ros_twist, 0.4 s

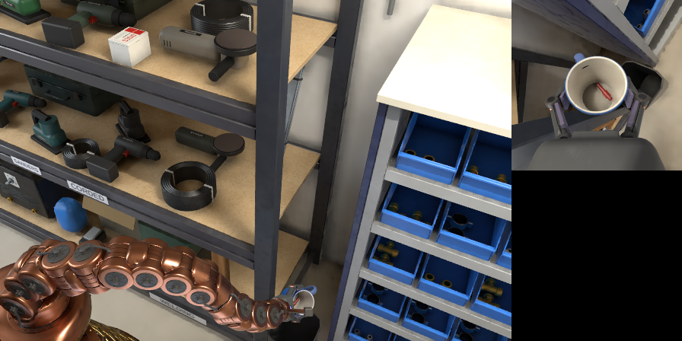R 501 -610 589, 79 -22 -57, -61 -41 -68, 77. Camera -326 -869 1919, 66 34 -67, 47 -88 1

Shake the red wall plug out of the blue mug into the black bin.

twist: {linear: {x: 0.072, y: -0.031, z: -0.144}, angular: {x: 0.05, y: -0.49, z: 0.03}}
gripper: {position: 0.068}
